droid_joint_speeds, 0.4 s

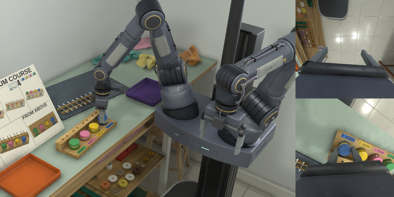R joints -28 34 -74 124 31 34 -11, 310 -376 50, 0 -1 -100, 79 61 0, 41. L joints -13 8 1 100 -20 78 19, 396 204 264, 0 0 -100, 0 100 0, 110. Torso joints 505. Base. Camera 1292 570 977, -69 -50 -52, -61 79 5

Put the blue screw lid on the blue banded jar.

[-0.13, 0.40, -0.35, -0.01, 0.60, 0.29, 1.48, 0.72, 0.00, 0.00, 0.00, 0.00, 0.00, 0.00, 0.00, 0.00, -0.001, 0.000, 0.000, 0.000]
